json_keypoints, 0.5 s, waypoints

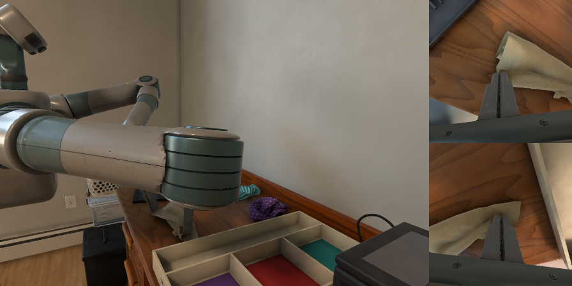R 454 -256 35, 1 14 -99, -57 -81 -12, 3. L 411 -68 36, 29 -11 -95, 53 -81 26, 2. Base. Camera 158 -876 423, 52 84 -18, 85 -52 2
{"right": {"points": [452.7, -273.0, 154.3, 460.6, -246.7, 36.9, 447.6, -265.2, 34.1]}, "left": {"points": [377.1, -54.3, 150.6, 417.2, -76.6, 39.2, 405.6, -59.0, 33.6]}, "base": [0.0, 0.0, 0.000]}

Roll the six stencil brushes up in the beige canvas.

{"right": {"points": [452.9, -273.3, 154.2, 461.4, -247.0, 36.8, 447.3, -266.9, 33.8]}, "left": {"points": [377.7, -53.6, 151.0, 417.4, -75.0, 39.3, 406.2, -58.1, 34.1]}}
